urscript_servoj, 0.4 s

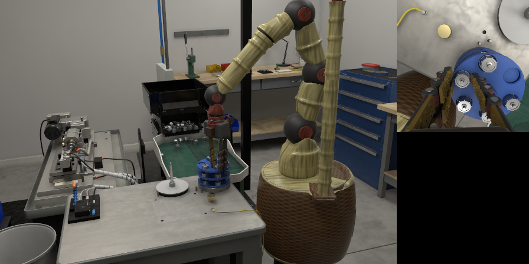R joints -11 -15 25 128 0 42 -41, 358 62 119, 0 0 -100, 78 -62 0, 35. Torso joints 165. Base. Camera 275 1406 690, 11 -95 -31, -99 -10 -4
servoj([-0.1852, -0.2619, 0.4370, 2.2273, -0.0006, 0.7370, -0.7139])
rq_move(188)
set_torso([0.165])
set_base([0.000, 0.000, 0.0000])

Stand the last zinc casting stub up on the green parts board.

servoj([-0.1799, -0.3163, 0.3555, 2.1987, 0.0009, 0.9032, -0.7196])
rq_move(187)
